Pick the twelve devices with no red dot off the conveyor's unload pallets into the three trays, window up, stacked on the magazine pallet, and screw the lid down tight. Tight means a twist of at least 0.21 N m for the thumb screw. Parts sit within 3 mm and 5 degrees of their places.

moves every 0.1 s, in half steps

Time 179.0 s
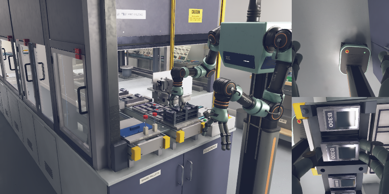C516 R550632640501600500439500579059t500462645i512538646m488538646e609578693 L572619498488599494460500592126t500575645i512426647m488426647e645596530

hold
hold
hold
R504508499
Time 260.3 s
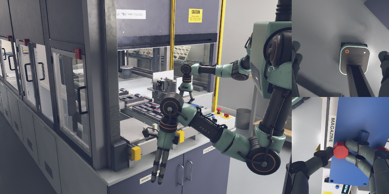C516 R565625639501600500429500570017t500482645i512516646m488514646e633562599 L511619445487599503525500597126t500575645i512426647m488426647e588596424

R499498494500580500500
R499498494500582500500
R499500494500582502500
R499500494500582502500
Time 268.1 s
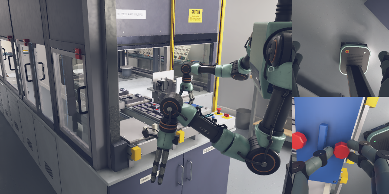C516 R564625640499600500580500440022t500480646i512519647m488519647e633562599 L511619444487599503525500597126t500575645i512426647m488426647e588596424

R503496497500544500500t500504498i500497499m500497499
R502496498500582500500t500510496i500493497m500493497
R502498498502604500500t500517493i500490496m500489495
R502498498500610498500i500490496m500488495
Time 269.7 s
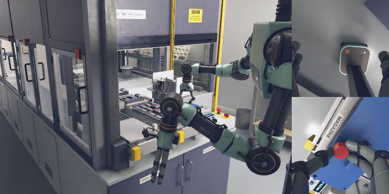C516 R565625639500600500407500536017t500483645i512516646m488517646e634562599 L511619444487599503525500597126t500575645i512426647m488426647e588596424

R501498496500606500500
R501496496500610500500
R501496496500610500500
R501498496500606500500
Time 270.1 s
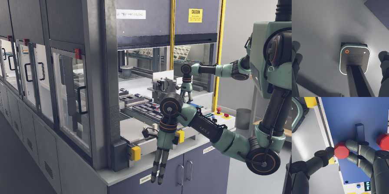C516 R564625639500600499460500592017t500483645i512516646m488517646e634562599 L511619444487599503525500597126t500575645i512426647m488426647e588596424

R501498496500606500500
R501496496500608500500
R500498498500608500500
R500498498500608500500
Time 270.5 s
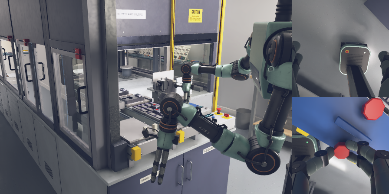C516 R564625639500600500536501593017t500483645i512516646m488517646e633562599 L511619444487599503525500597126t500575645i512426647m488426647e588596424

R500496498500608500500
R500498498500610500500
R502498498500608500500
R502496498500610500500
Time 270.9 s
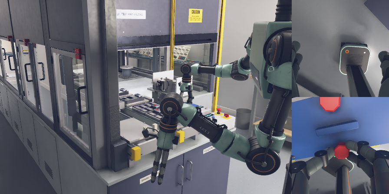C516 R564625639500600500592501539017t500483645i512516646m488517646e633562599 L511619444487599503525500597126t500575645i512426647m488426647e588596424

R502498498500606500500
R502498498500602500500
R503496497500566500500
R503498497500524500500
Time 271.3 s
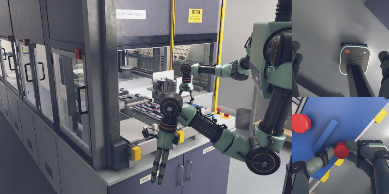C516 R564625639500600500597500475017t500483645i512516646m488517646e633562599 L511619444487599503525500597126t500575645i512426647m488426647e588596424

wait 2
Rt500511496i500493498m500490497
Rt500504499i500497499m500497499
Rt500499500i500501500m500501500
Rt500498500i500502500m500502500
Rt500497500i500504500m500503500
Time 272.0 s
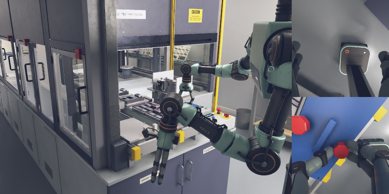C516 R564625639500600500596500473021t500480645i512518646m488518646e633562599 L511619444487599503525500597126t500575645i512426647m488426647e588596424

Rm500504500
R500496498t500498500m500503500
hold
R500496498500494500500t500499500i500502500m500501500
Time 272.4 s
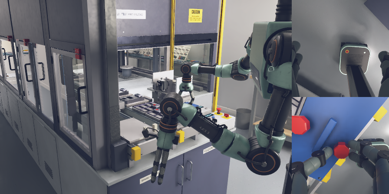C516 R564625639500600500597500474026t500478645i512521646m488522646e633562599 L511619444487599503525500597126t500575645i512426647m488426647e588596424

R503496497500456500500t500499500
R503496497502416500500t500499500
R501498496502396500500t500499500i500501501
R501498496500394500500
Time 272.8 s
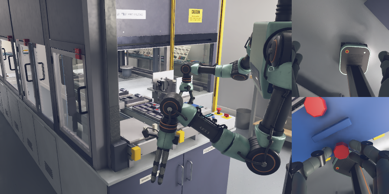C516 R564625639500600500595500532029t500477645i512522646m488522646e633562599 L511619444487599503525500597126t500575645i512426647m488426647e588596424

R503496495500394500500
R503496495500390500500
R503498497500392500500
R503498497500392500500
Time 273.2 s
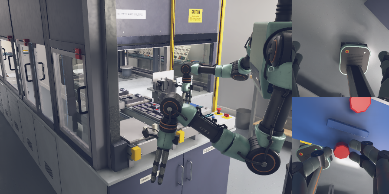C516 R564625639500600500544500590029t500477645i512523647m488522646e633562599 L511619444487599503525500597126t500575645i512426647m488426647e588596424

R503496497500392500500
R505496497500392500500
R504496499500394500500
R502498498500390500500
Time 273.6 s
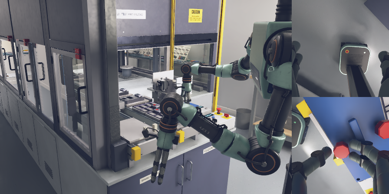C516 R565625639501600500467500594029t500477645i512523647m488522646e633562599 L511619444487599503525500597126t500575645i512426647m488426647e588596424

R502498498500390500500
R503498497500392500500
R502496498500392500500
R502496498500392500500
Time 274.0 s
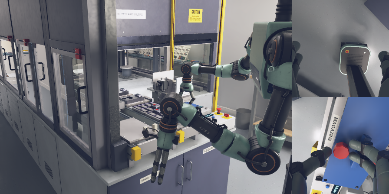C516 R565625639501600500410500543029t500477645i512523647m488522646e633562599 L511619444487599503525500597126t500575645i512426647m488426647e588596424

R504496499500394500500
R502498498500394500500
R502498498500392500500
R500498498500390500500
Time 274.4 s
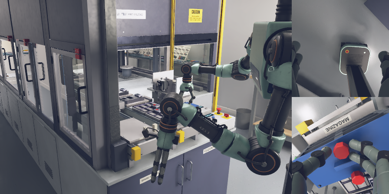C516 R565625639500600500406501467029t500477645i512523647m488522646e634562599 L511619444487599503525500597126t500575645i512426647m488426647e588596424

R500496500500390500500
R500496500500392500500
R500498498500392500500
R501498496500392500500
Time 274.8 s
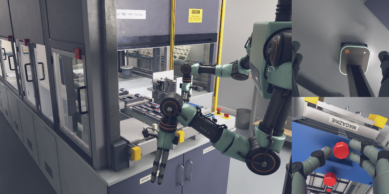C516 R564625640500600500457500410029t500477645i512523647m488522646e633562599 L511619444487599503525500597126t500575645i512426647m488426647e588596424

R500496498500392500500
R500496498500390500500
R500498498500392500500
R501498496500392500500
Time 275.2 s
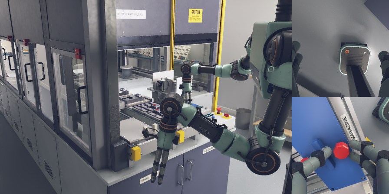C516 R564625640500600500533500406029t500477645i512523647m488522646e633562599 L511619444487599503525500597126t500575645i512426647m488426647e588596424

R501496496500392500500
R501496496500398502500
R501496496500436502500
R501498496
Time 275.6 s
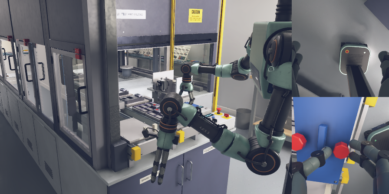C516 R564625640499600500580500440029t500477645i512523647m488522646e633562599 L511619444487599503525500597126t500575645i512426647m488426647e588596424

R501498496502496500500
hold
hold
Rt500504500i500495500m500496500
Rt500505500i500494500m500495500
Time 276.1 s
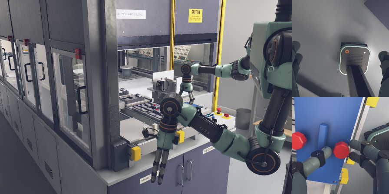C516 R564625639499600500580501440027t500477645i512522647m488522646e633562599 L511619444487599503525500597126t500575645i512426647m488426647e588596424

Ri500494500
Ri500498500m500495500
Rt500503499i500497499m500498500
Rt500509497i500492497m500494498
Rt500515494i500488495m500491496
Rt500512496i500490497m500493497
R502496498500506500500i500490497m500493498
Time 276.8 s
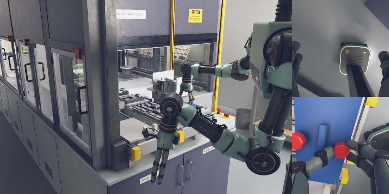C516 R564625639499600500580501440019t500482645i512518647m488517646e633562599 L511619444487599503525500597126t500575645i512426647m488426647e588596424

R502496498500544500500
R502496498500584500500
R504496499500606500500
R504496499500608500500
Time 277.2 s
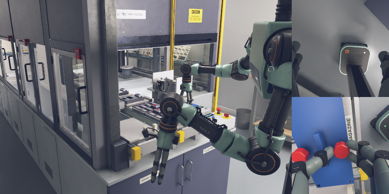C516 R564625640500600500542500409019t500482645i512518647m488517646e633562599 L511619444487599503525500597126t500575645i512426647m488426647e588596424

R504496499500608500500t500512495i500489496m500492497
R505496497500608500500t500513495i500488496m500490497
R505498497500610500500t500512496i500489496m500492497
R505496497500608500500t500513495i500488496m500490497
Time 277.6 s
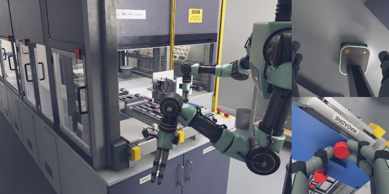C516 R564625640500600500465500406018t500482645i512518647m488517646e633562599 L511619444487599503525500597126t500575645i512426647m488426647e588596424

R505496497500608500500t500515494i500486495m500489496
R503498495500608500500
R503496495500608500500
R503496495500606500500
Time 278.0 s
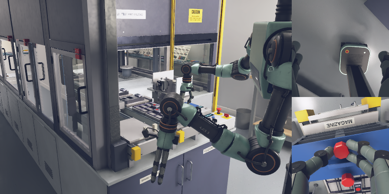C516 R565625640500600500409500458018t500482645i512518647m488516646e634562599 L511619444487599503525500597126t500575645i512426647m488426647e588596424

R503498495500608500500t500514494i500487495m500490496
R503496495500608500500t500515494i500486495m500489496
R501496494500608500500
R501498494500608500500t500514495i500487496m500490497
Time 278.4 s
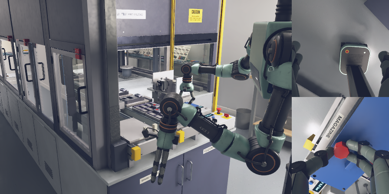C516 R565626639500600500407500536018t500482645i512518647m488516646e634562599 L511619444487599503525500597126t500575645i512426647m488426647e588596424

R501496494500606500500t500515494i500486495m500489496
R501496496500608500500t500514495i500487496m500490497
R501498496500608500500t500515494i500486495m500489496
R501498496500608500500
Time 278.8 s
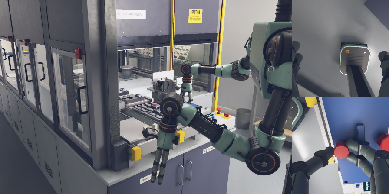C516 R565626639500600500459501591018t500482645i512518647m488516646e633562599 L511619444487599503525500597126t500575645i512426647m488426647e588596424

R499498496500608500500
R499498496500608500500t500513495i500488496m500491497
R500498498500608500500t500511495i500489496m500492497
R500498498500608500500t500513495i500488496m500491497
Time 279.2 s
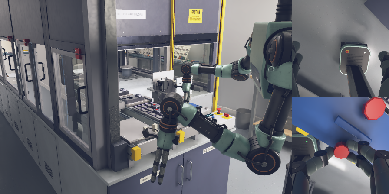C516 R564626639500600499535501594018t500482645i512518647m488516646e633562599 L511619444487599503525500597126t500575645i512426647m488426647e588596424

R500498498500608500500t500515494i500487495m500490496
R500498498500608500500t500516494i500486495m500489496
R500498498500606500500t500513495i500488496m500491497
R500498498500608500500t500511496i500490497m500493498
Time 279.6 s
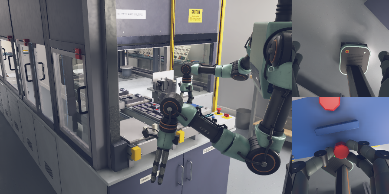C516 R564626639500600499591501541018t500482645i512518647m488516646e633562599 L511619444487599503525500597126t500575645i512426647m488426647e588596424

R500498500500606500500t500512495i500489496m500492497
R502498500500600500500
R502498498500566498500t500511496i500490497m500493497
hold
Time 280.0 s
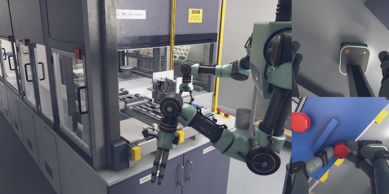C516 R564626639500600500597500476018t500481645i512518647m488516646e633563599 L511619444487599503525500597126t500575645i512426647m488426647e588596424

R502498498502504500500
hold
Rt500513495i500489496m500491497
Rt500510496i500491497m500493498
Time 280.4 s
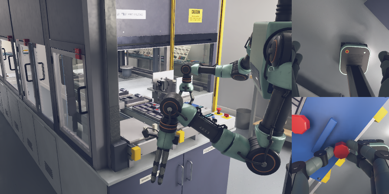C516 R564626639500600500597501475018t500482645i512518647m488516646e633563599 L511619444487599503525500597126t500575645i512426647m488426647e588596424

Rt500503499i500497499m500498499
Rt500499500i500501500m500501500
Rt500498500i500502500m500502500
Rt500497500i500503500m500503500
Rt500497500i500503500m500503500
hold
R501496496i500502500m500502500
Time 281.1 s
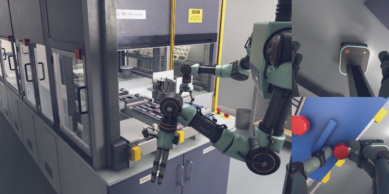C516 R564626640500600500597500475027t500477645i512522647m488520646e633563599 L511619444487599503525500597126t500575645i512426647m488426647e588596425

R501496496500494500500m500502500
R501496496500456500500
R501496496500416500500
R501496496500398500500
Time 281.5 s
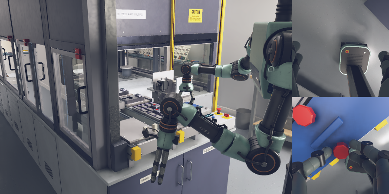C516 R564626639500600500600500505029t500477645i512523647m488522646e633563599 L511619444487599503525500597126t500575645i512426647m488426647e588596424

R501498496500394500500
R503498495500392500500
R503496495500394500500
R503496497500392500500
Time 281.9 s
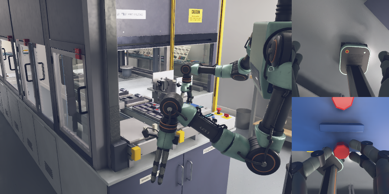C516 R564626639500600500568500573029t500477645i512523647m488522646e633563599 L511619444487599503525500597126t500575645i512426647m488426647e588596424

R503498497500390500500
R503498497500394500500
R505496497500394500500
R504496499500392500500
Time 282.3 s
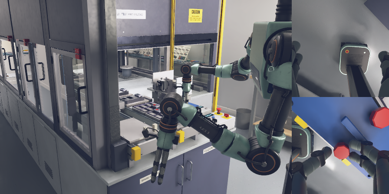C516 R564626639501600500495500600029t500477645i512523647m488522646e633563599 L511619444487599503525500597126t500575645i512426647m488426647e588596424

R502498498500392500500
R502498498500392500500
R502498498500392500500
R502496498500392500500
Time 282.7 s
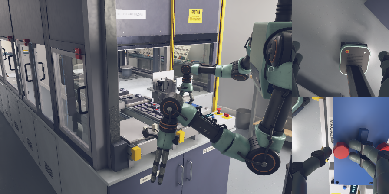C516 R565626639501600500426500567029t500477645i512523647m488522646e633562599 L511619444487599503525500597126t500575645i512426647m488426647e588596424

R502496498500392500500
R502496498500392500500
R502498498500392500500
R502498498500392500500
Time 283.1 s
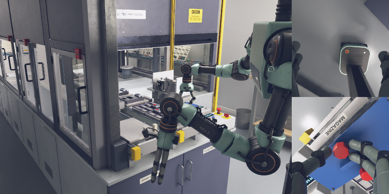C516 R565626639500600500400500496028t500477645i512523647m488522646e633562599 L511619444487599503525500597126t500575645i512426647m488426647e588596424

R502498498500390500500
R500496498500392500500
R500496498500392500500
R500496498500390500500
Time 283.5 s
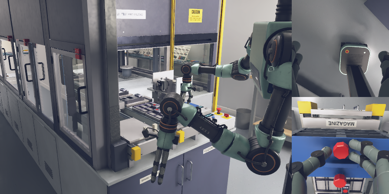C516 R565626640500600500433500425028t500477645i512523647m488522646e633562599 L511619444487599503525500597126t500575645i512426647m488426647e588596424

R500498498500394500500
R500498498500392500500
R500498498500392500500
R500496498500392500500
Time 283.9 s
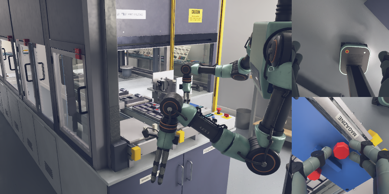C516 R564626640500600500504500400028t500477645i512523647m488522646e633562599 L511619444487599503525500597126t500575645i512426647m488426647e588596424

R501496496500390500500
R501498496500392500500
R501498496500398500500
R501498496500436502500
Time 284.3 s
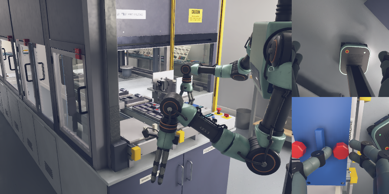C516 R564626640500600500573500431028t500477645i512523647m488522646e633563599 L511619444487599503525500597126t500575645i512426647m488426647e588596424

hold
R500496498502496500500
hold
Rt500499501
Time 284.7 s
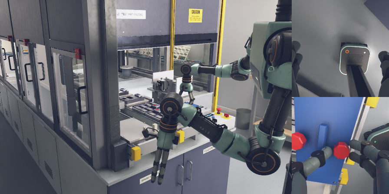C516 R564626640500600500580500440028t500477645i512523647m488522646e633563599 L511619444487599503525500597126t500575645i512426647m488426647e588596424

Rt500503501i500495500m500497501
Rt500504500m500496500
Rt500506500i500494500m500496500
R503496497t500506500i500494500m500495500
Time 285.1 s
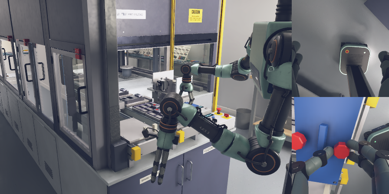C516 R564626640500600500580500440022t500480646i512519647m488519647e633563599 L511619444487599503525500597126t500575645i512426647m488426647e588596424

R503496497500508500500t500503499i500497499m500498499
R502496498500544500500t500508496i500493497m500494498
R502496498500584500500t500514493i500489495m500490496
R503496497500604500500t500516493i500488495m500489496
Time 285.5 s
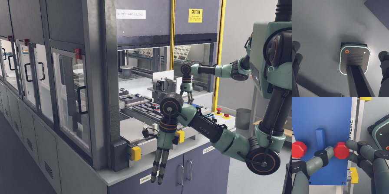C516 R564626640500600500559500419018t500482645i512517647m488518646e633562599 L511619444487599503525500597126t500575645i512426647m488426647e588596424

R503496497500608500500i500488495m500489496
R503496497500610500500
R503496497500608500500
R503496497500606500500i500488496
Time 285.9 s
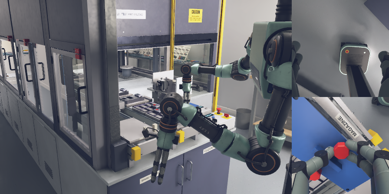C516 R564626640500600500484500401017t500483645i512516646m488517646e633562599 L511619444487599503525500597126t500575645i512426647m488426647e588596424

R503496497500608500500
R503496497502608500500
R503496495502610500500
R503496495500608500500
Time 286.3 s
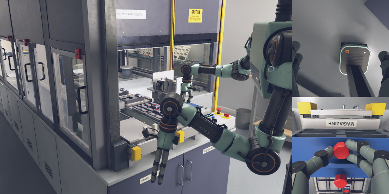C516 R565626640500600501419501442017t500483645i512516646m488517646e634562599 L511619444487599503525500597126t500575645i512426647m488426647e588596424

R501496496500608500500
R501496494500610500500
R501496494500608500500
R501496496500610500500
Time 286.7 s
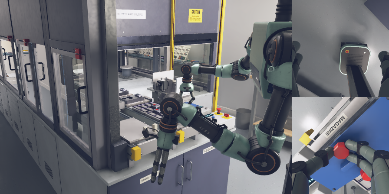C516 R565626639501600500401501517017t500483645i512516646m488517646e633562599 L511619444487599503525500597126t500575645i512426647m488426647e588596424

R501496496500606500500
R501496496500610500500
R501496496500608500500
R501496496500610500500
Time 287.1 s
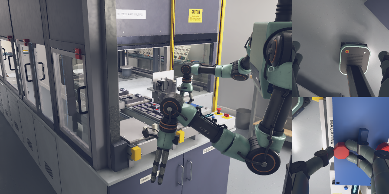C516 R564626639500600499441501581017t500483645i512516646m488517646e633563599 L511619444487599503525500597126t500575645i512426647m488426647e588596424

R501496496502610500500
R501496496502608500500
R501496496500610500500
R500496498500610500500
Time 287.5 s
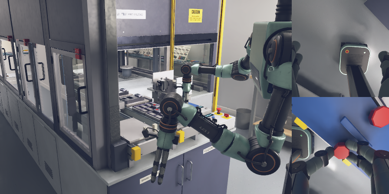C516 R564626639500600500518500598017t500483645i512516646m488517646e633563599 L511619444487599503525500597126t500575645i512426647m488426647e588596424

R500496498500606500500
R500496498500606500500
R500496498500608500500
R500496498500608500500
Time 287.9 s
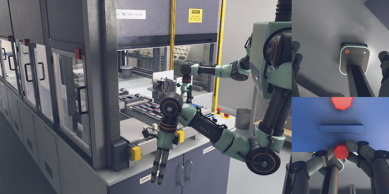C516 R564626639500600499582500558017t500483645i512516646m488517646e633563599 L511619444487599503525500597126t500575645i512426647m488426647e588596424

R500496498500608500500
R500496498500608500500
R502496498500602500500
R503496497500564500500
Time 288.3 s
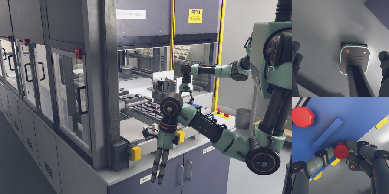C516 R564626639500600499599500484017t500483645i512516646m488517646e633563599 L511619444487599503525500597126t500575645i512426647m488426647e588596424

R501496496502524500500
hold
hold
Rt500512496i500491497m500492498
